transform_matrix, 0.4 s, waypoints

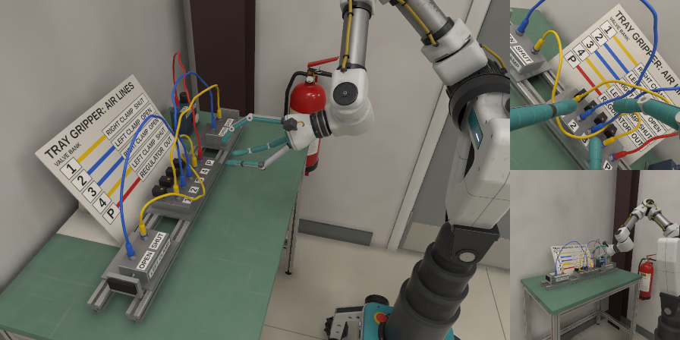R 575 55 223, 90 16 -42, 28 -92 27, 47, tips 0 -30 200, 26 15 200, -26 15 200. Camera 330 738 740, 21 -76 -62, -96 -27 1
matrix: 0.342 0.284 0.896 0.575 0.356 -0.921 0.156 0.055 0.870 0.266 -0.416 0.223; gripper: 0.047; thumb: 0.000 -0.030 0.200; index: 0.026 0.015 0.200; middle: -0.026 0.015 0.200

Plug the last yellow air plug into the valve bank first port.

done
